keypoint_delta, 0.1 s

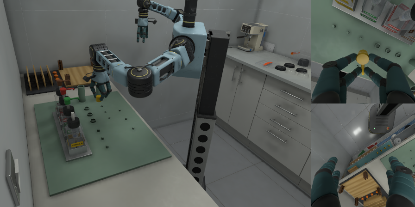R -64 389 1605, 0 100 0, -12 0 -99, 112, tips 19 -66 131, 19 66 131, -19 66 131, -19 -66 131. L -231 538 1028, 0 100 1, -78 0 62, 23, tips 19 19 130, 19 -21 130, -19 -10 131, -19 9 131. Base. Camera 736, 3 48 88, 100 -6 0

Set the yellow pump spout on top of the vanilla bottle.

L479463441515501491487501504t500493498i500511497m500512494r500488494 B500500500
